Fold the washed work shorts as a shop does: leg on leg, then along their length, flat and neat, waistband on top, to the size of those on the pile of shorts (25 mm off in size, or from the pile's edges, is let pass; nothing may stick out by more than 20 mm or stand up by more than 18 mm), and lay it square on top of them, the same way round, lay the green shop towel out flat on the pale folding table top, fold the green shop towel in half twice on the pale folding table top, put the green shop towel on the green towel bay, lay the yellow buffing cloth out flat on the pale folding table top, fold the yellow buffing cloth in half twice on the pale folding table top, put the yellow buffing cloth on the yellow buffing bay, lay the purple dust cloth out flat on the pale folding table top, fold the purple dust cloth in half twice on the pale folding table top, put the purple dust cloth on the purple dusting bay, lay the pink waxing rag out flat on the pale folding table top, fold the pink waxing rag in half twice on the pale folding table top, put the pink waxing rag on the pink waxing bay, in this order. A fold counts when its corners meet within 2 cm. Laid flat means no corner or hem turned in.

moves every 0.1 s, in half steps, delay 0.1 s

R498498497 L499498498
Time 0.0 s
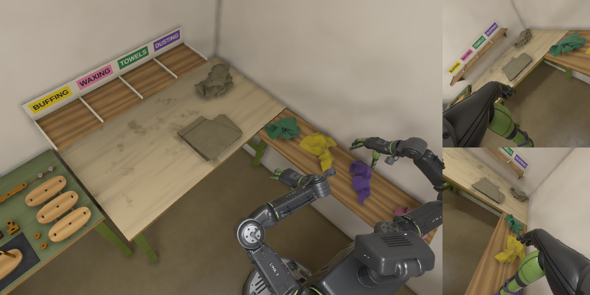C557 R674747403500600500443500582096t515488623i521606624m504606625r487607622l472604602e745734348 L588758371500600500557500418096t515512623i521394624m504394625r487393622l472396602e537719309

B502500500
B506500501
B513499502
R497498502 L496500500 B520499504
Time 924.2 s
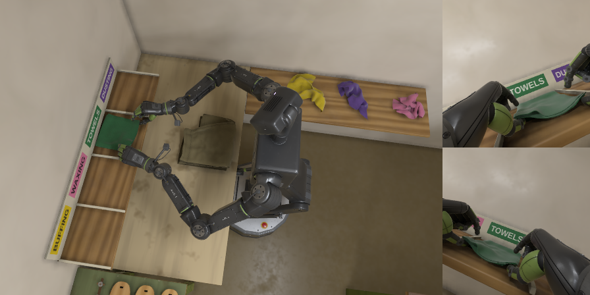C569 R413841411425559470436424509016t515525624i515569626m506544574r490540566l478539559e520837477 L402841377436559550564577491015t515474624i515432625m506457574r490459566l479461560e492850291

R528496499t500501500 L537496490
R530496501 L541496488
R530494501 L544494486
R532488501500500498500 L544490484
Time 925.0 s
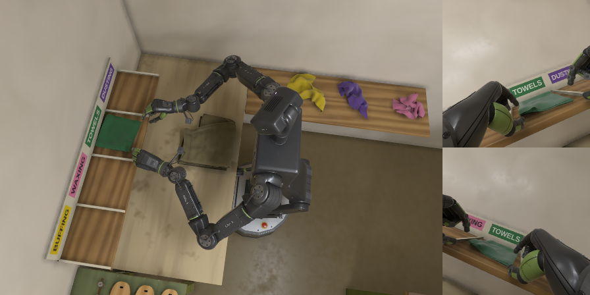C569 R426838412426560470435425510015t515526624i515569626m506544574r490540566l478539559e527836483 L418838372437559550565576491015t515474624i515432625m506457574r490459566l479461560e498852280

R522478502 L525476490500500498500
L515484493
L506494497
hold
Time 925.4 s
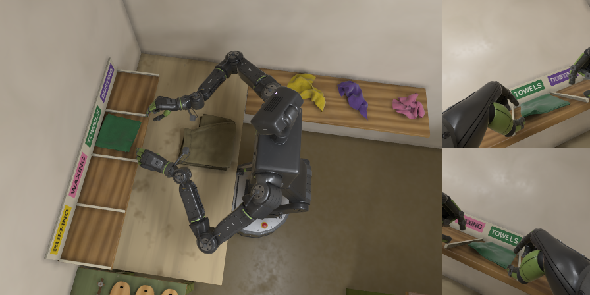C569 R431834413427561470434426510015t515526624i515569626m506544574r490540566l478539559e528832486 L424834370438561550566575491015t515474624i515432625m506457574r490459566l479461560e498849277

hold
R504496498 L491496505
L479492510
L466490517
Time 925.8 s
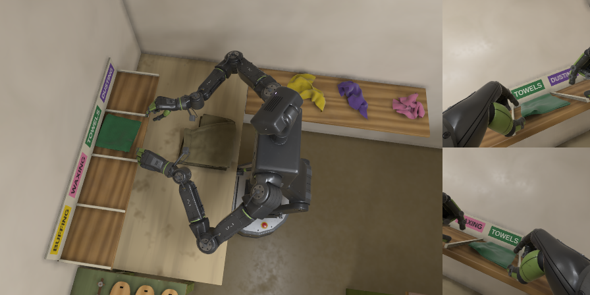C569 R430834413427562470433426509015t515526624i515569626m506544574r490540566l478539559e528832486 L423834370438561550566575491015t515474624i515432625m506457574r490459566l479461560e498848277

L458490520
L451492523
L449494527500500498500
L447498531
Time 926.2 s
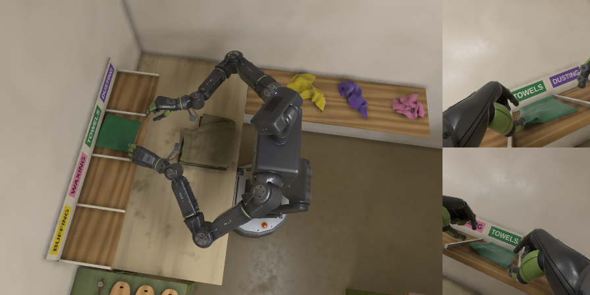C569 R430834413427562470433426510015t515526624i515569626m506544574r490540566l478539559e528832486 L414832375438561550566575490015t515474624i515432625m506457574r490459566l479461560e493847284

L446500533
L451506531e475488544
L457510526
L473512513
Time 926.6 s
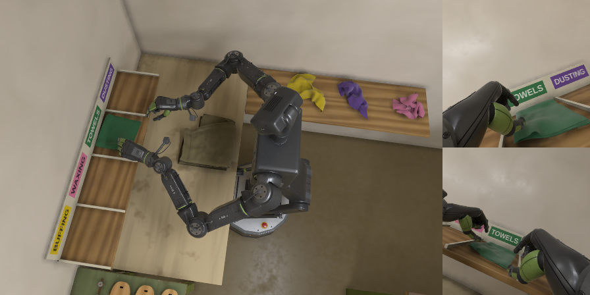C569 R430834413427562470433426510015t515526624i515569626m506544574r490540566l478539559e528832486 L401833383439562550567574490015t515474624i515432625m506457574r490459566l479461560e486844295

L490516503
L500522498
R502498498 L504522496
L504520498
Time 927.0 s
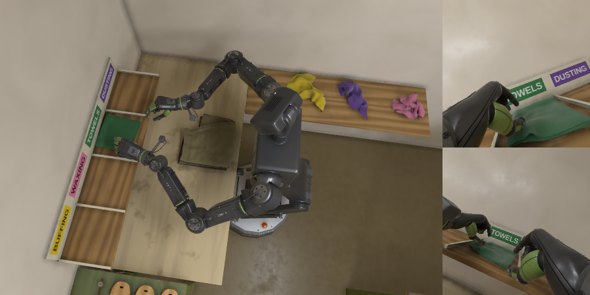C569 R431834413427562470433426510015t515526624i515569626m506544574r490540566l478539559e528832486 L398837384439562550567574490015t515474624i515432625m506457574r490459566l479461560e487845297

L502514500
L502510500
L502502498t499502501
Lt500501500
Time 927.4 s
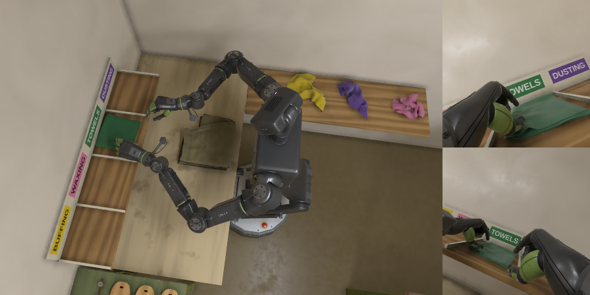C569 R430834413427562470433426510015t515526624i515569626m506544574r490540566l478539559e528832486 L398841384439561550567574491014t515474624i515432625m506457574r490459566l479461560e488848298

hold
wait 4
L502500498
L502502498
L502504498
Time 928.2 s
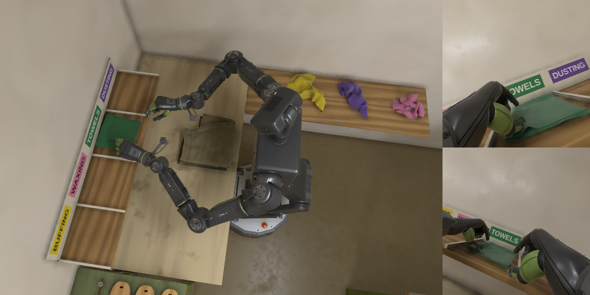C569 R430834413427562470433426510015t515526624i515569626m506544574r490540566l478539559e528832486 L398841384439561550567574491015t515475624i515432625m506457574r490459566l479461560e488848298

L502504498
hold
L502502500
L502504500
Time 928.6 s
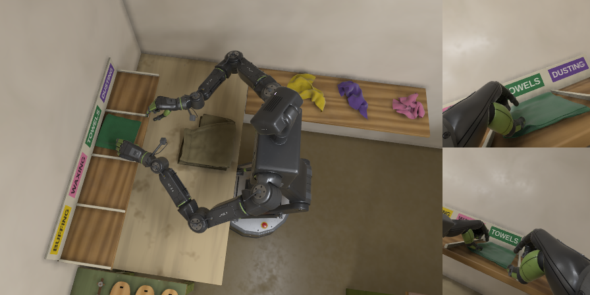C569 R431834413427561470433426510015t515526624i515569626m506544574r490540566l478539559e528832486 L398842384439561550567574491014t515474624i515432625m506457574r490459566l479461560e489849298

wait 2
Lt499503501
L500502498t499504501
hold
L502502498t499505501
hold
Lt499506501
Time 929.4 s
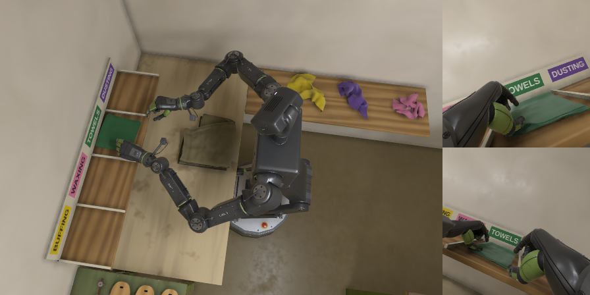C569 R431834413427562470433426510015t515526624i515569626m506544574r490540566l478539559e528832486 L398842384439561550567574491013t515472624i515432625m506457574r490459566l479461560e489849298

hold
L502496498
L502486498t499507501
L502474496498500502500
L505462494t499505501
L507464491500500502500t500499500
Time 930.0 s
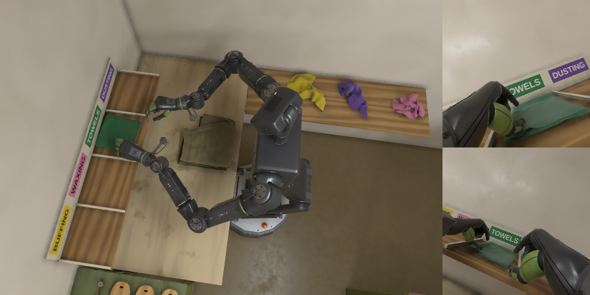C569 R430834413427562470433426510015t515526624i515569626m506544574r490540566l478539559e528832486 L398840384439562550567574490019t515478625i515432625m506457574r490459566l479461560e488847297

R504498498500500502500 L511474489t501496499
R506500501 L524486484502500502500
R510502503502500504500 L546496479502500504500
R513506507501500506500 L571504471501500506500t500499500e535528455
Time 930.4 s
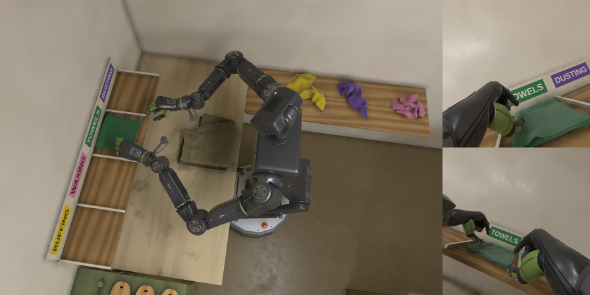C569 R431834413427561469434426510015t515526624i515569626m506544574r490540566l478539559e529832486 L401835382438561550566575490016t515476624i515432625m506457574r490459566l479461560e488846294

R517512510501500506500 L586506467501500506500
R521512510501500506500 L588508465499500506500
R521514510501500506500 L582510466499500506500
R521522512499500508500 L569518471501500506500
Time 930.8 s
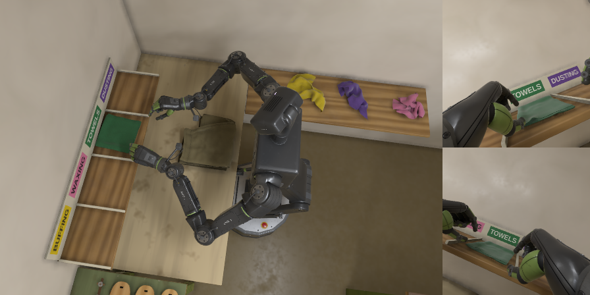C569 R434837415424558470437423509015t515526624i515569626m506544574r490540566l478539559e533835488 L417836375435558550562578491016t515475624i515432625m506457574r490459566l479461560e497853284

R521532512501500510500 L557532478503502508500e553534471
R523540512501500510500 L544546484501502510500
R523548514501500510500 L535556488501500512500
R521546512501500510500e532526499 L529556491501500510500
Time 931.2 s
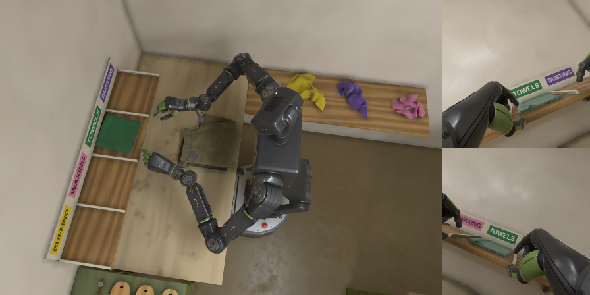C569 R438843418421553471443419508015t515526624i515569626m506544574r490540566l478539559e540840489 L429842370432553551557581491015t515475624i515432625m506457574r490459566l479461560e508860278

R517536510501500508500 L521548492501500506500
R511524507 L513534495502500504500
R504510502502500502500 L506514497
hold
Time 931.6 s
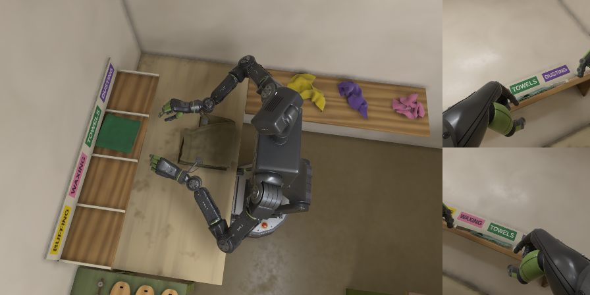C569 R442852421418549471447415508015t515526624i515569626m506544574r490540566l478539559e546845488 L434853369429549551553585492015t515475624i515432625m506457574r490459566l479461560e520869279

R502498498
hold
L502498498 B500500498
B498499493
